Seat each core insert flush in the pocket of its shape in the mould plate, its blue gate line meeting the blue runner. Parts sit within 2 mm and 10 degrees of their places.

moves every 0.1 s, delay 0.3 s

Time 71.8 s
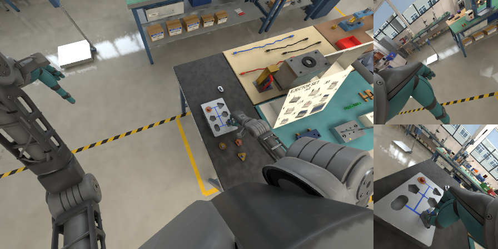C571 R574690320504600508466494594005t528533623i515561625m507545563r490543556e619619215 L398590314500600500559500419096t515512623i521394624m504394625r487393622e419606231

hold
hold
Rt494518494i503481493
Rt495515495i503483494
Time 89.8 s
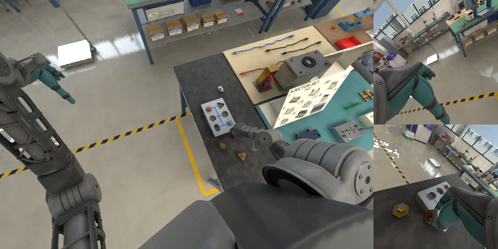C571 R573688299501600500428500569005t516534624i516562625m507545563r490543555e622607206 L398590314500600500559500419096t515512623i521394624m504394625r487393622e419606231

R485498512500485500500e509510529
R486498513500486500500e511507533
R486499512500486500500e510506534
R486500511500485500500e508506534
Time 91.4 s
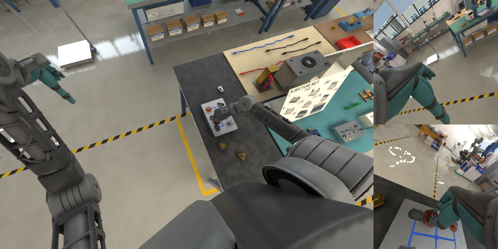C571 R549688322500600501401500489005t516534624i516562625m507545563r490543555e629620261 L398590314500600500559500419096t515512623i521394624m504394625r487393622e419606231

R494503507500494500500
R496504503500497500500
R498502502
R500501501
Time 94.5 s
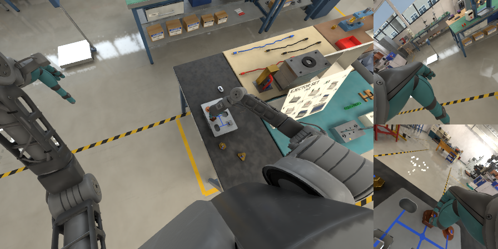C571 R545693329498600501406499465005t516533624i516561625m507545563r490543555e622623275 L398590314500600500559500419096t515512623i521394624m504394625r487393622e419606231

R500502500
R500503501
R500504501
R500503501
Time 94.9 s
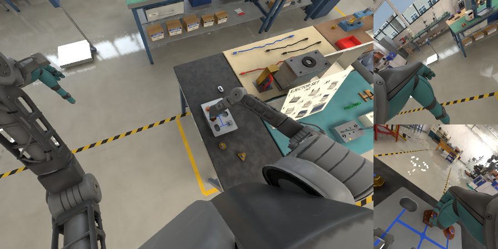C571 R545693329498600501406499465005t516533624i516562625m507545563r490543555e622623275 L398590314500600500559500419096t515512623i521394624m504394625r487393622e419606231

R500503500
R500502500
R500503500
R500502500
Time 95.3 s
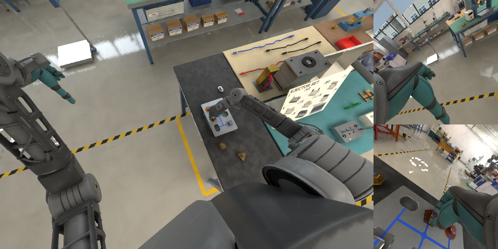C571 R545695330498600501406499465005t516533624i516562625m507545563r490543555e621623275 L398590314500600500559500419096t515512623i521394624m504394625r487393622e419606231

R500501500
R501500501
hold
hold
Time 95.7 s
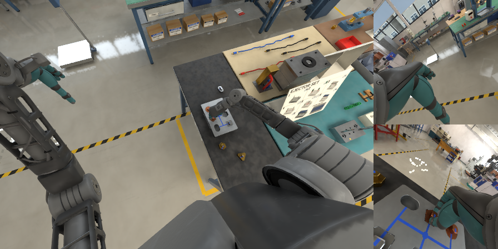C571 R545697329498600501406499465005t516533624i516561625m507545563r490543555e621624275 L398590314500600500559500419096t515512623i521394624m504394625r487393622e419606231

hold
R500501500t500506498i500495499
Rt500499500i500499500
Rt500498500i500502500
Rt500496500i500504500
Rt500489500i500510500m500500502r500499503
Rt499487500m500500506r500498506
Ri499507500r500497507
Rt498492500i499501500m500500506r500498506
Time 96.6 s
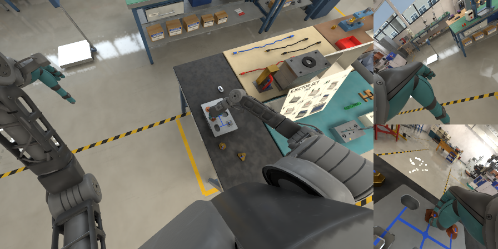C571 R545697329498600501406499465009t516531624i516565625m507545563r490543555e621624275 L398590314500600500559500419096t515512623i521394624m504394625r487393622e419606231

R501499500m500499505r500499505
R500497500m500499505r500500503
R500494501t500501500m500500502
R500491500t500503500m500500502
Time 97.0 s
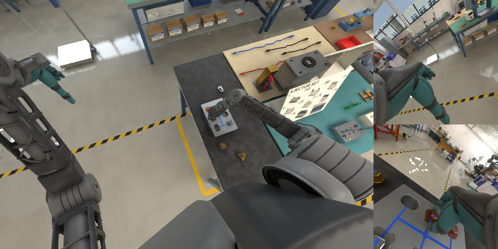C571 R545697329498600501406499465024t515520624i515573625m507544570r490540563e621624275 L398590314500600500559500419096t515512623i521394624m504394625r487393622e419606231

R499488500
R499486500
R499489500r500500501
R500495500
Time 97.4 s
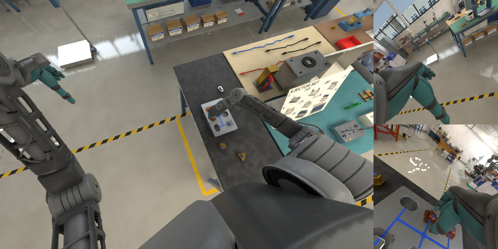C571 R545694329498600501406499465023t515520624i515572625m507544574r490540565e622623275 L398590314500600500559500419096t515512623i521394624m504394625r487393622e419606231

hold
R500500500
hold
R500500498
R501499496
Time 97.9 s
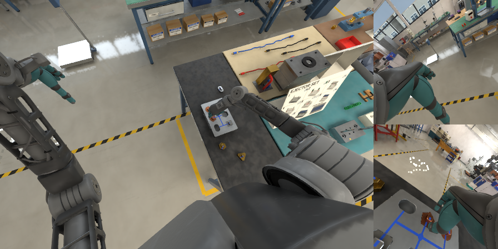C571 R545690330498600501406499465022t515521624i515572625m507543574r490540566e623622275 L398590314500600500559500419096t515512623i521394624m504394625r487393622e419606231

R503499492500501500500
R505500486
R506501479500502500500
R507500473499502500500
R509500470499502499500
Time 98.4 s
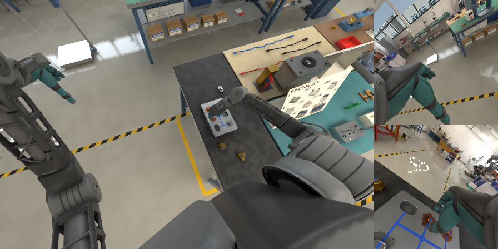C571 R545690328498600501406499465022t515521624i515572625m507543574r490540566e624621274 L398590314500600500559500419096t515512623i521394624m504394625r487393622e419606231

R510500470500502499500
R510500470500502500500
R509501470500502500500
R509501469499502499500
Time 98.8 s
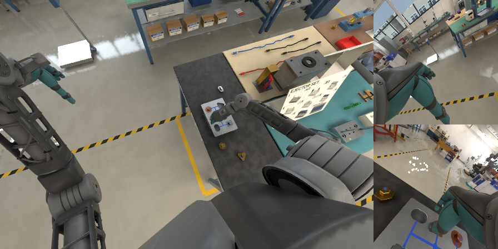C571 R549690317499600500405499468022t515521624i515572625m507543574r490540566e629618266 L398590314500600500559500419096t515512623i521394624m504394625r487393622e419606231

R509500469499502499500
R510501469500502500500
R510503470500502500500
R510504470500502500500
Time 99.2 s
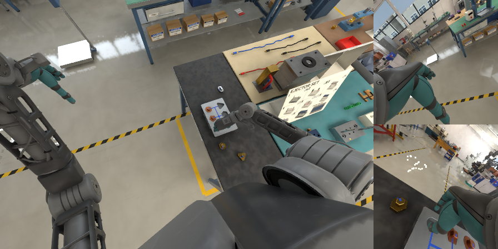C571 R552690305499600500404500471022t515521624i515572625m507543574r490540566e634614255 L398590314500600500559500419096t515512623i521394624m504394625r487393622e419606231

R509504471500502500500
R507506474
R505508481500501500500
R502507488500501500500e498499488
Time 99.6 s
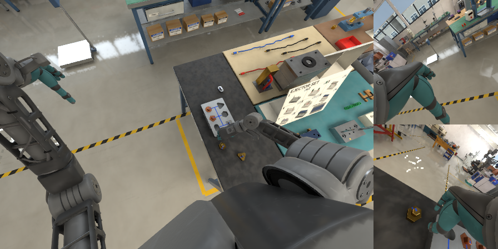C571 R556691293500600500404500473022t515521624i515572625m507543574r490540566e637609243 L398590314500600500559500419096t515512623i521394624m504394625r487393622e419606231

R501506493e497502493
R500504497
hold
hold
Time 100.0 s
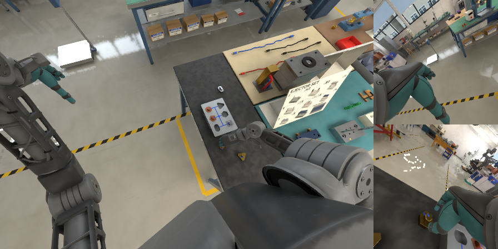C571 R559694283500600500403500476022t515521624i515572625m507543574r490540566e638606235 L398590314500600500559500419096t515512623i521394624m504394625r487393622e419606231

hold
R500501500
R501502500
R501503499t500502500i500497500r500500499
R500504499t501506500i501493499m500500498r500501498
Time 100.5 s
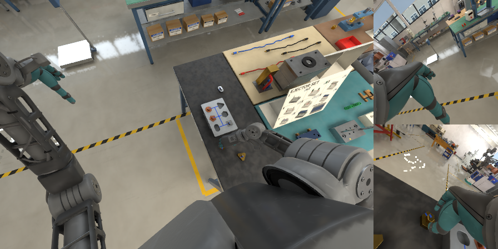C571 R559695282500600500403500476022t515521624i515572625m507543574r490540566e637606235 L398590314500600500559500419096t515512623i521394624m504394625r487393622e419606231

R500505498t500501500i500498500m499500500r500500499
R500506499i500501500r500500501
R500506499m500500501
R500506500t500500501
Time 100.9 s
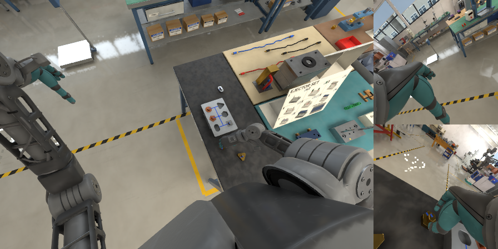C571 R559696282500600500403500476019t515523624i515570625m507543574r490540565e637607235 L398590314500600500559500419096t515512623i521394624m504394625r487393622e419606231

R500506500t500501500
R500506500i500499500
R500504500t500501500
R501503500
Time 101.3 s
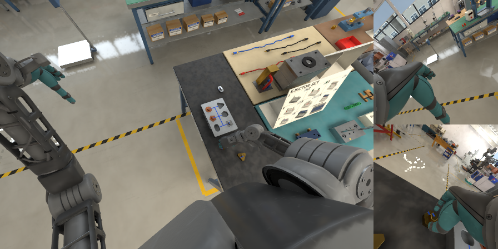C571 R559699282500600500403500476020t515522624i515570625m506543574r490540566e636608235 L398590314500600500559500419096t515512623i521394624m504394625r487393622e419606231

hold
hold
Rt500503500i500498500
Rt500505500i500496500
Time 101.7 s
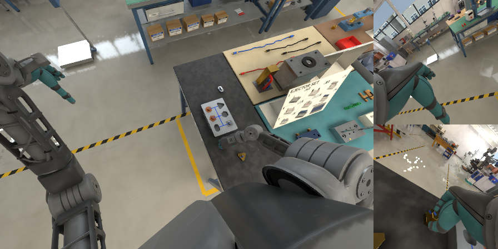C571 R559701282500600500403500476018t515524624i516570625m506543574r490540566e636609235 L398590314500600500559500419096t515512623i521394624m504394625r487393622e419606231

Rt500505500
Rt500505500i499500500
Rt500505500
Rt500504500
Rt500505500
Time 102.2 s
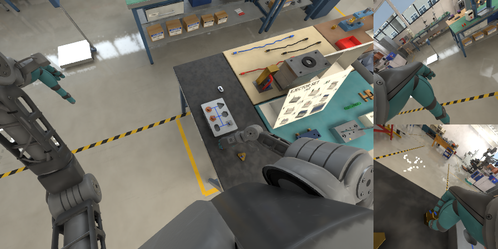C571 R559701282500600500403500476014t515527625i516568626m506543574r490540566e636609235 L398590314500600500559500419096t515512623i521394624m504394625r487393622e419606231

Rt500501499i501498499
Rt500505498i501493499m500500499r500500499
Rt500509497i501489498m500500497r500500497
Rt501511497i501489498
Rm500500497r500500497
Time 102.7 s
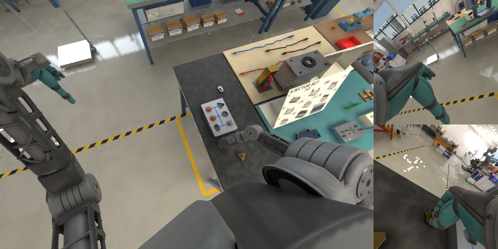C571 R560701282500600500403500476008t515532625i515568625m506543574r490540566e636609235 L398590314500600500559500419096t515512623i521394624m504394625r487393622e419606231

Rt501511497m500500497r500500497
Rm500500497
Rm500500497r500500497
hold
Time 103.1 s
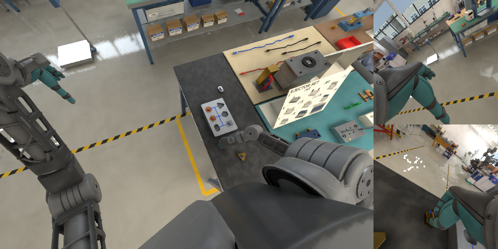C571 R559701282500600500403500476006t515533624i515565625m507543571r490540563e636609235 L398590314500600500559500419096t515512623i521394624m504394625r487393622e419606231

Rm500500497r500501497
hold
Rm500500497r500501498
hold
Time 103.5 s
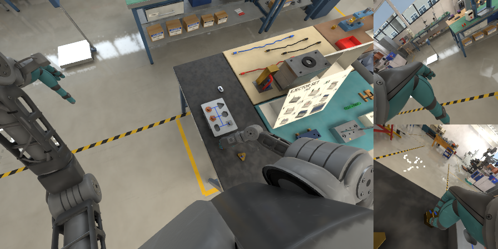C571 R560701282500600500403500476006t515533624i515565625m507544567r490540560e636609235 L398590314500600500559500419096t515512623i521394624m504394625r487393622e419606231

Rm500501498r500501498
R500499500
R500496500
R499492499
R500489500
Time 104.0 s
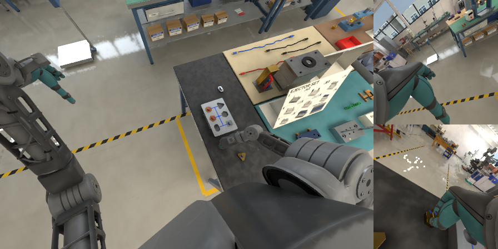C571 R560701282500600500403500476006t515533624i515565625m507544564r490542557e636609235 L398590314500600500559500419096t515512623i521394624m504394625r487393622e419606231

R500487501500501500500
R501483504500502500500
R502480506500503500500
R501479509500504500500
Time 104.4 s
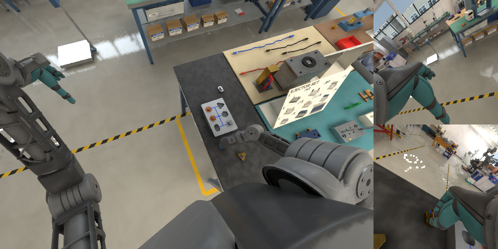C571 R559698282500600500403500476007t515533624i515565625m507545563r490542556e637607235 L398590314500600500559500419096t515512623i521394624m504394625r487393622e419606231

R500480509500505500500e498499491
R500485513500507500500e490509485
R501491517500509500500e488513487
R502495521500510500500e491511495
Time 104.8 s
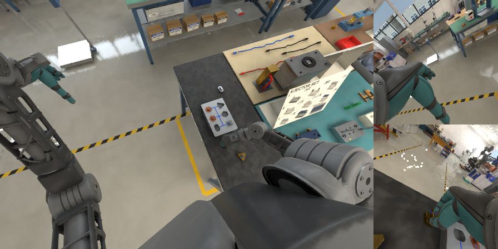C571 R560691284500600500402500480007t515533624i515565625m507545563r490542556e638604234 L398590314500600500559500419096t515512623i521394624m504394625r487393622e419606231

R504497522500511500500
R504498523500512500500
R504499523500512500500
R503498523500512500500
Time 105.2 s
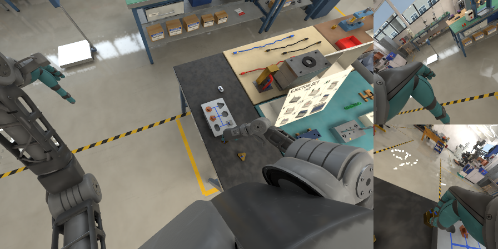C571 R560686291500600500400500492007t515533624i515565625m507545563r490542556e635608229 L398590314500600500559500419096t515512623i521394624m504394625r487393622e419606231

R503498523500512500500
R502499523501511500500
R502499524501511500500
R503498524500512500500
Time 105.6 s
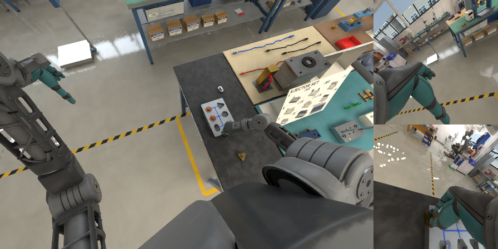C572 R559684301500600499400500510007t515533624i515565625m507545563r490542556e629610231 L395588316500600500558500419096t515512623i521394624m504394625r487393622e416604232

R504498523500512500500
R503499522500512500500
R503500522500512500500
R503500523501512500500
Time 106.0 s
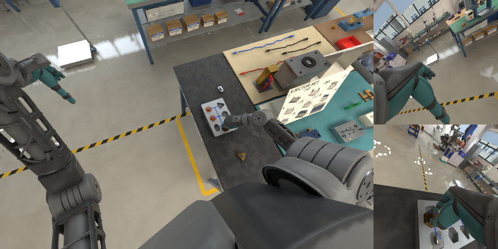C572 R560684311500600500404500526007t515533624i515565625m507545563r490542556e626614233 L395588316500600500558500419096t515512623i521394624m504394625r487393622e416604232

R504499523501511500500
R504498524500511500500
R504498525500512499500
R503499525501511499500
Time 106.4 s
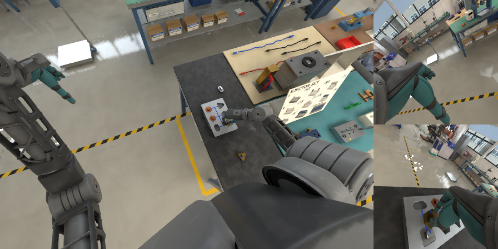C572 R561684321500600500410500543007t515533624i515565625m507545563r490542556e623618235 L395588316500600500558500419096t515512623i521394624m504394625r487393622e416604232

R501502521501510500500i502489497r500501500
R501504517501507500500
R501506512500505500500
R502507508500503500500
